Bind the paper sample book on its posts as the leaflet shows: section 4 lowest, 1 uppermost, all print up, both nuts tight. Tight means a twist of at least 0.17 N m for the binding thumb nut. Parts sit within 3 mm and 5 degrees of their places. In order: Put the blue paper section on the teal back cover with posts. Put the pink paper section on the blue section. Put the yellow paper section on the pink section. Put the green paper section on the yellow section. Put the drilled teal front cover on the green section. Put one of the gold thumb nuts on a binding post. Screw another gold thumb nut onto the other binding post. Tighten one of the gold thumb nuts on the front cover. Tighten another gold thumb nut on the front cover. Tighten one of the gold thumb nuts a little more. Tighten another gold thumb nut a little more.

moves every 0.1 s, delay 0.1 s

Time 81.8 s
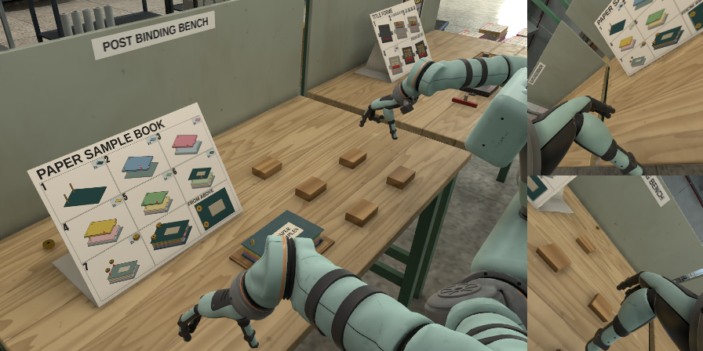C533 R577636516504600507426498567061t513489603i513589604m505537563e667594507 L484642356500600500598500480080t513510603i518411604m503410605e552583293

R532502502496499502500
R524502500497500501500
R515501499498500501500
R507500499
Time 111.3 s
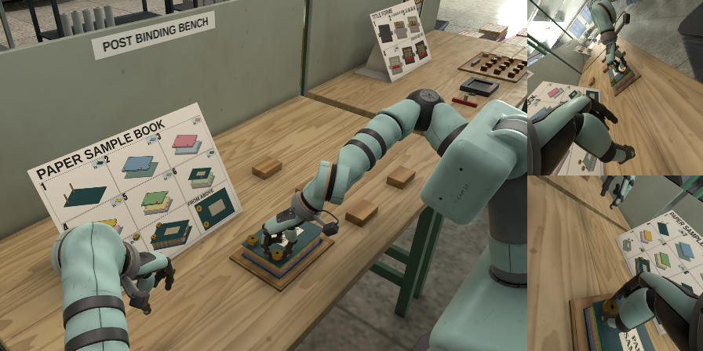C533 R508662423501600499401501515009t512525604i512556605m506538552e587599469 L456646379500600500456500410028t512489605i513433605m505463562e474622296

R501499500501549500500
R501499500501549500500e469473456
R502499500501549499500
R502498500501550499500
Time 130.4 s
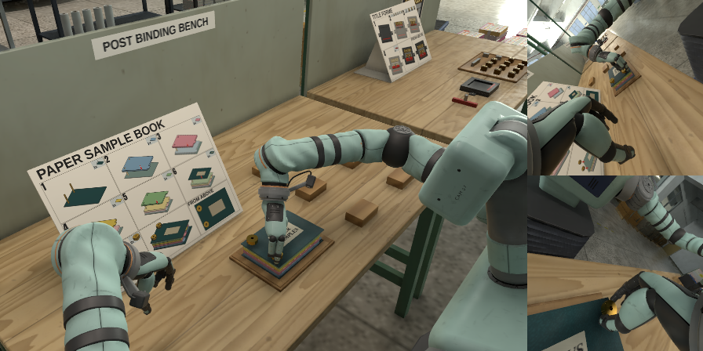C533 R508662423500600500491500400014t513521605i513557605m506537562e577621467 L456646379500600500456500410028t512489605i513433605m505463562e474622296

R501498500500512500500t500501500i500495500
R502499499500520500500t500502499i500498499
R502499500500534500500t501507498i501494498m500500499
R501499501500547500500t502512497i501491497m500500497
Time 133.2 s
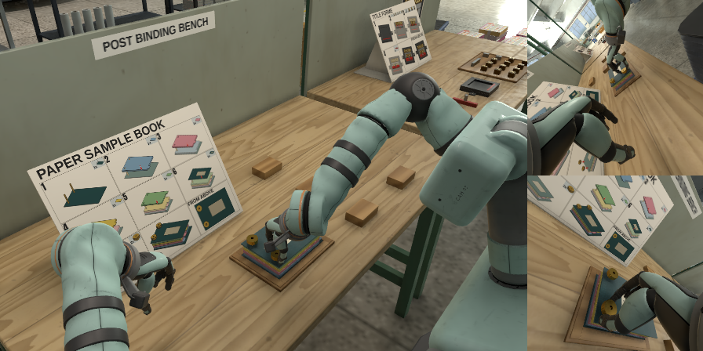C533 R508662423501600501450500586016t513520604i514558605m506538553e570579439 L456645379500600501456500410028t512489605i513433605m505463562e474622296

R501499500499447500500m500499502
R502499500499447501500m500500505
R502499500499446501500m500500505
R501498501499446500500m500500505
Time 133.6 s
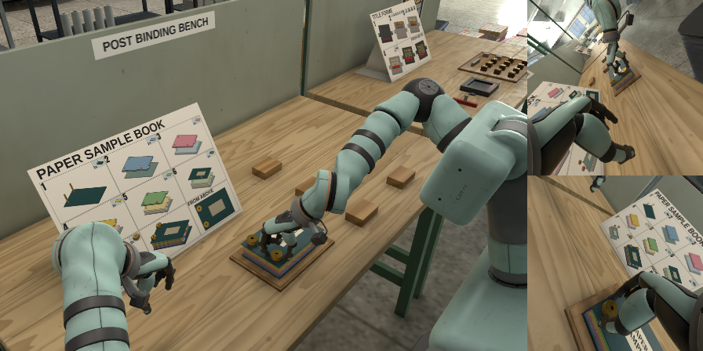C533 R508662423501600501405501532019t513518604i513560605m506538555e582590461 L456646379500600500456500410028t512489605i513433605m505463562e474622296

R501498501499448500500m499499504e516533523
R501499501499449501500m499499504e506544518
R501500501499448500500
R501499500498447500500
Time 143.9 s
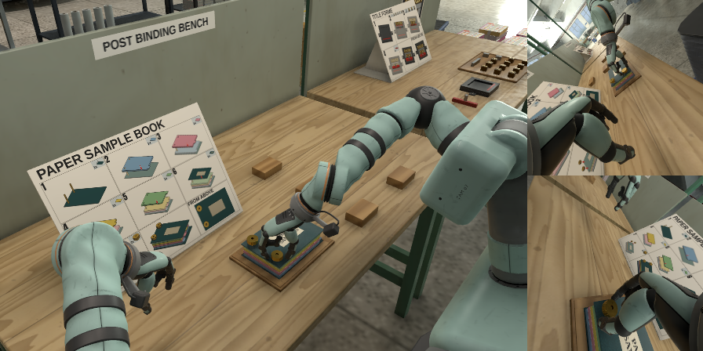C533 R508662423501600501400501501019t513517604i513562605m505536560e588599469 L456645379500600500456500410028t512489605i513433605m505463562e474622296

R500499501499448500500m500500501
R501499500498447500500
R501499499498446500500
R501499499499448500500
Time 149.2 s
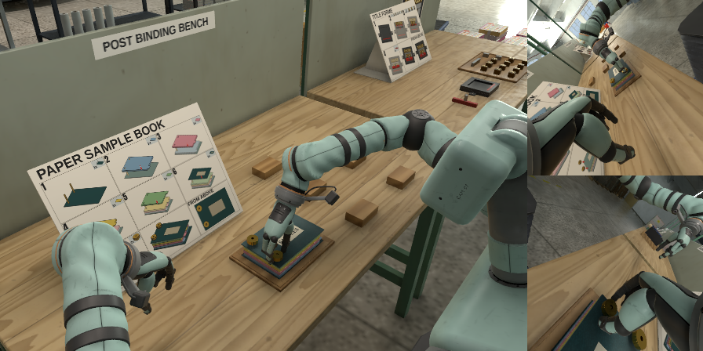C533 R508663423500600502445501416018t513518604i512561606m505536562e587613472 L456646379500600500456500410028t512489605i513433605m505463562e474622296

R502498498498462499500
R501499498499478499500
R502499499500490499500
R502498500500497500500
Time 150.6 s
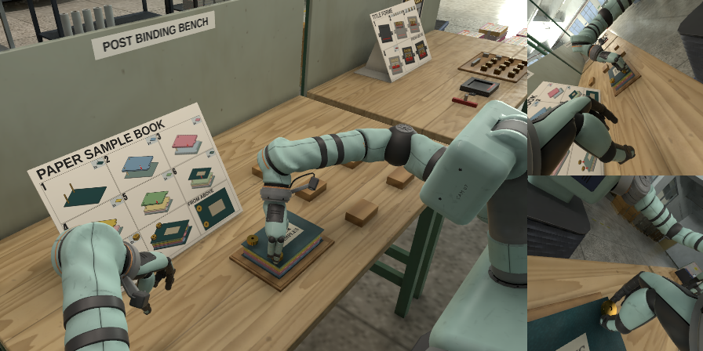C533 R508662423500600500482500402012t512521605i512555606m505536562e579620468 L456646379500600500456500410028t512489605i513433605m505463562e474622296

R502499501500548500500t502512497i502489496m500500497
R502499501500554501500
R502499501500554501500m500500497
R502498500499551501500i501488496m500500497e503459490
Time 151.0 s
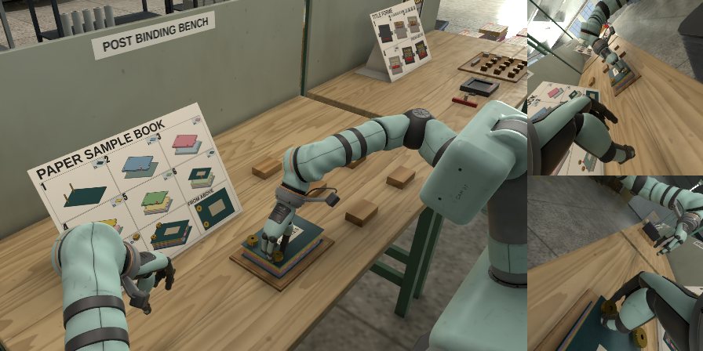C533 R508663423501600501433502426011t512522604i513554606m505537560e588610472 L456646379500600500456500410028t512489605i513433605m505463562e474622296

R502498500499550501500
R502498500500551501500t502509498m500500497
R502498500501553501500
R502498500501555500500
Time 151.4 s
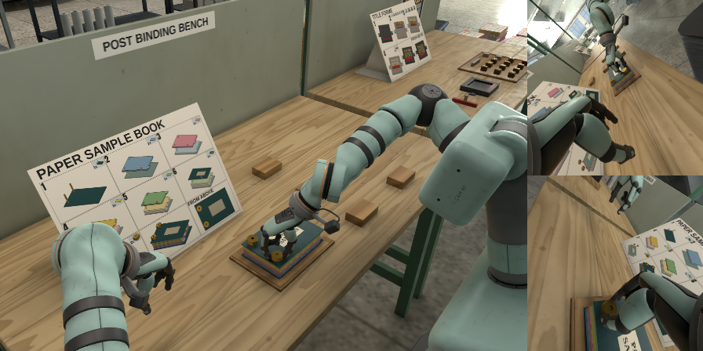C533 R508663423501600500400501505010t512523604i513554605m505537556e587594466 L456646379500600500456500410028t512489605i513433605m505463562e474622296

R502498499501555500500m500500498e467471453
R502498499501554500500
R502498500501555500500
R502498500501555500500m500501499
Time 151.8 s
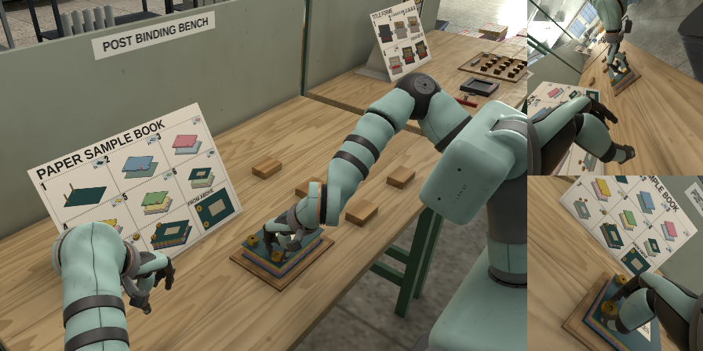C533 R508663423500600499436501577010t512523604i513554605m505537554e574582448 L456645379500600500456500410028t512489605i513433605m505463562e474622296

R502498499501553500500
R502498499501536500500
R502498499501514500500
hold
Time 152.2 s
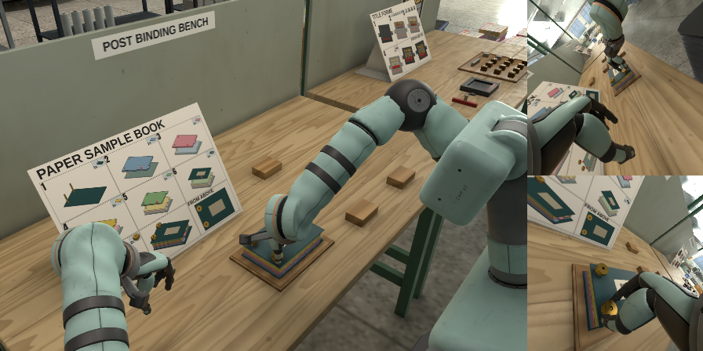C533 R508663423500600499503501600011t511522604i513554605m505538553e565579429 L456646379500600500456500410028t512489605i513433605m505463562e474622297

hold
Rt503508498i501490497
R501498499500498500500t501503499i500496499
R501498499500492500500t500499500i500501500
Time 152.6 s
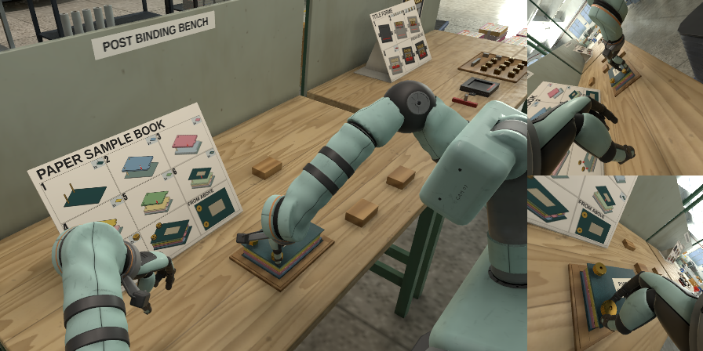C533 R508663423500600500505500600011t511522604i513554605m505538553e564579428 L456646379500600500456500410028t512489605i513433605m505463562e474622296

R502498499500484500500t500499500
R502499500500469500500t500498500i500501500
R501499500500454500500t500497500i500501500
R501498500500448500500t500496500i501503500
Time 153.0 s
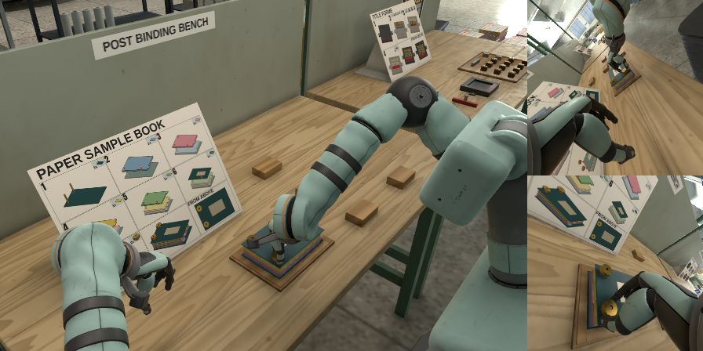C533 R508663423500600500477500597014t511521604i513557606m505538553e567579434 L456646379500600501456501410028t512489605i513433605m505463562e474622296

R502499500500447500500
R502499500499447500500t500499500i500502500
R501499501499447500500i500502500m500499503
R501499501499446501500t501500501i499501500m500499506
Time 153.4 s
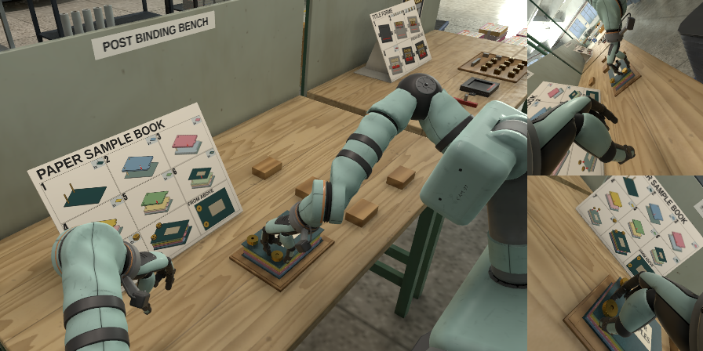C533 R508663423501600500414501551018t511518604i513560606m505538553e579587456 L456646379500600500456500410028t512489605i513433605m505463562e474622296

R502499501499447501500m500499506
R501499501499449501500t502500501m500500505
R500498500499451500500t501500500m500500504e506540517
R500498500499450500500m500500502
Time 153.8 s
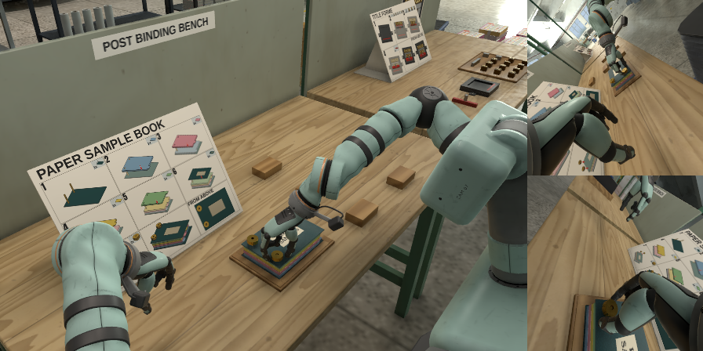C533 R508663423501600501404501472018t512518605i513561606m505536559e589599469 L456645379500600500456500410028t512489605i513433605m505463562e474622296

R501500501499448500500m500500502
R502499500499447500500
R502498499498447499500
R501499498498459499500
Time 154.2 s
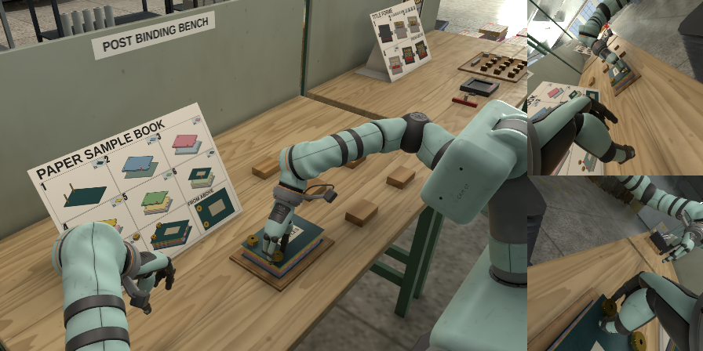C533 R508662423499600502452501413018t512518605i513561606m506536562e585616471 L456646379500600500456500410028t512489605i513433605m505463562e474622296

R501499498499476500500
R502498499500489500500
hold
hold
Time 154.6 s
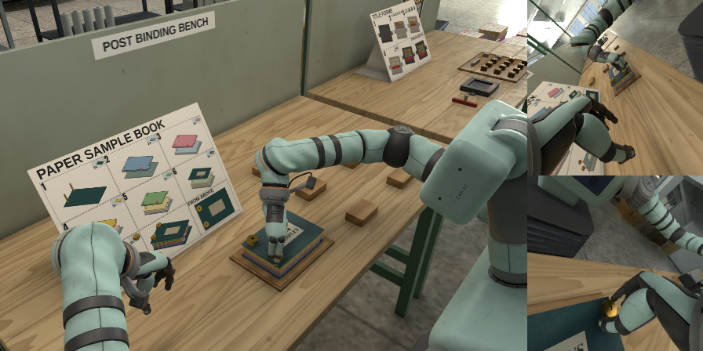C533 R508662423499600500492500400018t512518605i513561606m506536562e577621467 L456646379500600500456500410028t512489605i513433605m505463562e474622296

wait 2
Rt500505500i500494500
R502499500500501500500
R502499500500504500500t500505500i500493500
R502499500500506500500t501500500i501493500
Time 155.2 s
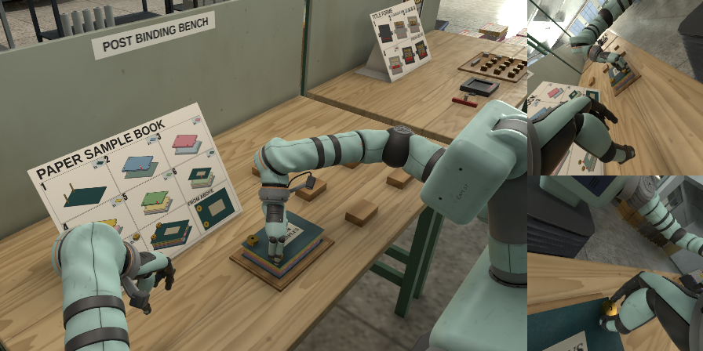C533 R508663423500600500492500400014t512520605i513557606m506536562e577621466 L456646379500600500456500410028t512489605i513433605m505463562e474622296

R502498500500512500500t501503499i501496499
R501498500500520500500t501508498i501492497m500500498
R501499501500534500500t501512497i501490496m500500497e520488512
R502499501500547500500t501512497i501489496
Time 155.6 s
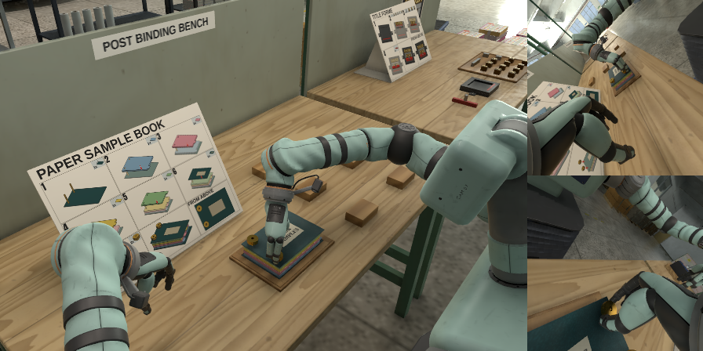C533 R508663423500600500472500404011t512521604i513554606m506536562e581620469 L456646379500600500456500410028t512489605i513433605m505463562e474622296

R502498501500553501500i501490497m500500497
R502498501500554501500t505510498m500500497
R502498500500553501500t507510498
R502498500500553501500m500500497
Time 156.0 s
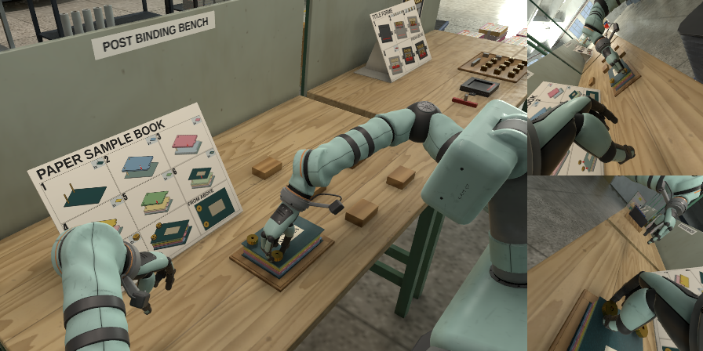C533 R508663423501600501413501450009t508523604i513554605m506537558e589606472 L456645379500600500456500410028t512489605i513433605m505463562e474622296

R502498501500553501500
R501498502500554501500
R501498503501555501500m500500498e469473462
R502499504501555500500
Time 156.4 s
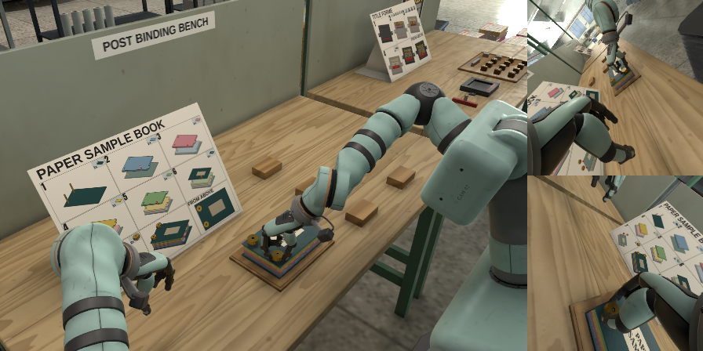C533 R508663422501600499404501528008t512524604i514553605m506537555e583592463 L456646379500600500456500410028t512489605i513433605m505463562e474622296

R503499505502555500500t501506498m500501498
R505499506502556499500t499506498i500492497
R507499504501555499500i500492498
R507498502501552500500
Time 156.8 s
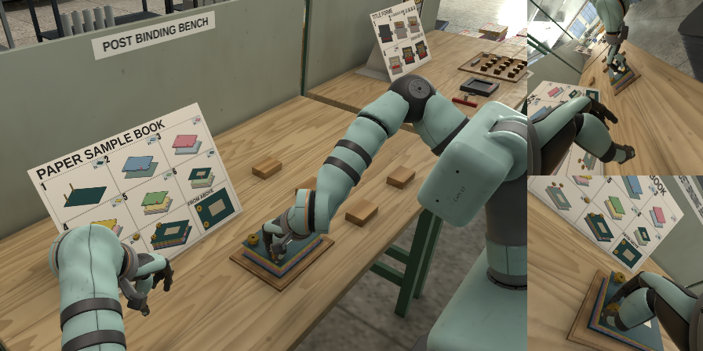C533 R506663423500600499456501590004t516527603i514550604m506537553e570582442 L455646379500600500456500410028t512489605i513433605m505463562e474622297

R508498500501534499500
R508499499501513499500t500508498i500494498
Rt500509498i500494498
hold
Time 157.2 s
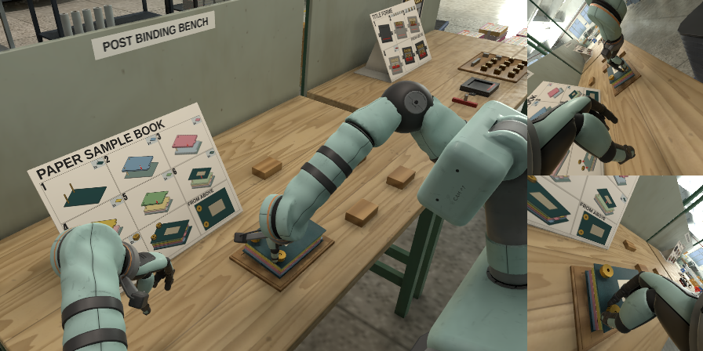C533 R507662423499600500505500600005t513525604i515546604m506538553e564579429 L456646379500600500456500410028t512489605i513433605m505463562e474622296

hold
R502498500500500500500
hold
hold
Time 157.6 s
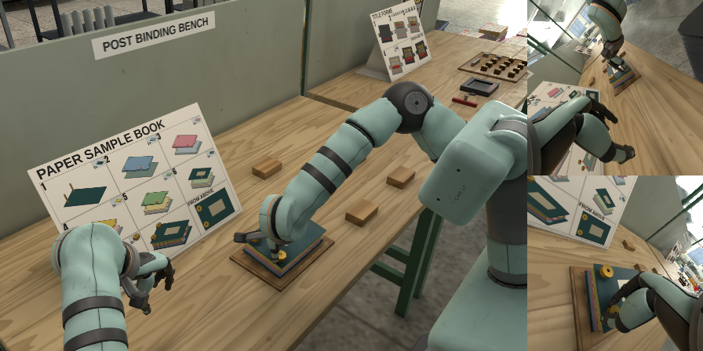C533 R507662423499600500506500600005t513525604i514546604m506538553e564580428 L456646379500600500456500410028t512489605i513433605m505463562e474622296

Rt501511497
R502498500500500500500
hold
hold
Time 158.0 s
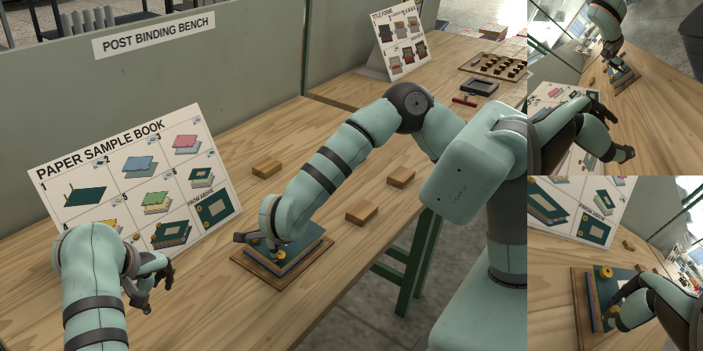C533 R506662423498600500506500600004t512526604i514547604m506538553e564580428 L456646379500600500456500410028t512489605i513433605m505463562e474622296

hold
hold
R506500500500500499500t501508498i500495499
R508501500500498498500t501502499i500503500m500500503
R507501500500492498500t500494500i499511501m500499507
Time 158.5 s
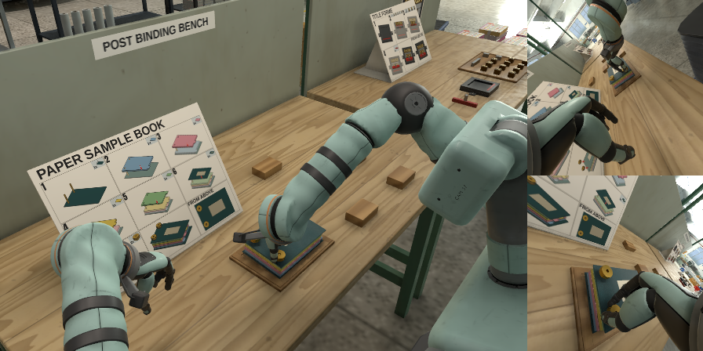C533 R506662423498600500505500600004t513526604i514547604m506538553e564580428 L456646379500600500456500410028t512489605i513433605m505463562e474622296

R506501500500484499500t499492500i498514501m500499508
R506500501500470500500t499492501i498515502m499500506
R504499501500458500500t499496500i498510500
R501499500500452499500t500499500i500503500
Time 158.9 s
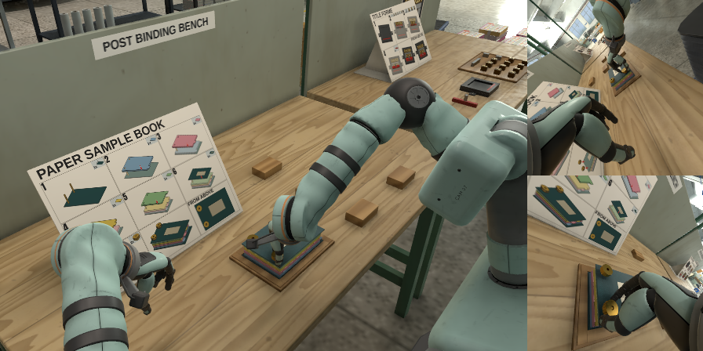C533 R508663423500600500478500598017t513519604i513560605m505536561e567579435 L456646379500600500456500410028t512489605i513433605m505463562e474622296

R500499500500451500500i500499500m500500501
R500499500499451500500i500497500
R501499500499451500500
R502499501500451500500
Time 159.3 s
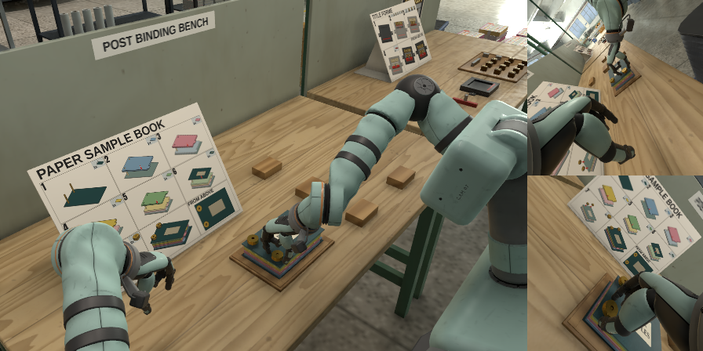C533 R508663423501600500418500557020t513518604i513562605m505537562e578587455 L456646379500600500456500410028t512489605i513433605m505463562e474622296

R502499501500451500500
R501499500499450500500
R501498500499453501500
R500498501499466501500
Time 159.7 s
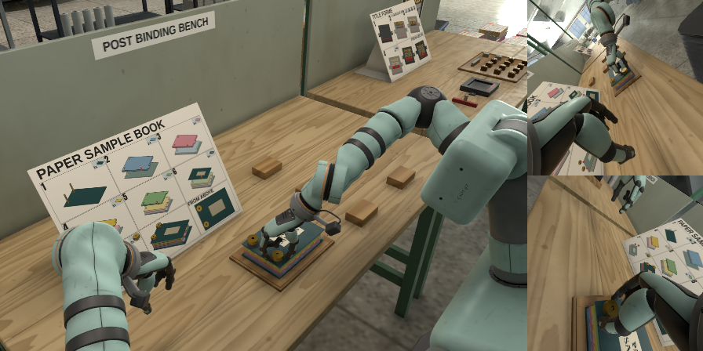C533 R508663423501600501401501485019t513518604i513562605m505537562e588598469 L456645379500600500456500410028t512489605i513433605m505463562e474622296

R500498501499480501500
R501499500499491500500
hold
R502499499499500500500
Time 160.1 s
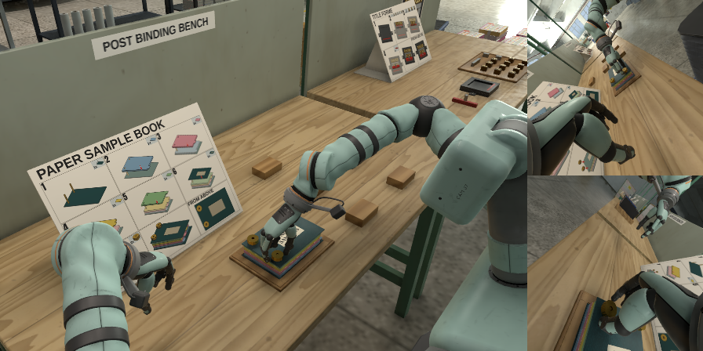C533 R508663423500600501412500452019t513518604i513562605m505537562e590605472 L456646379500600500456500410028t512489605i513433605m505463562e474622296

hold
hold
R501498500t500502500i500497500
R501498500500501500500t500504500i500495500
R501498500500504500500t500504500i500495500
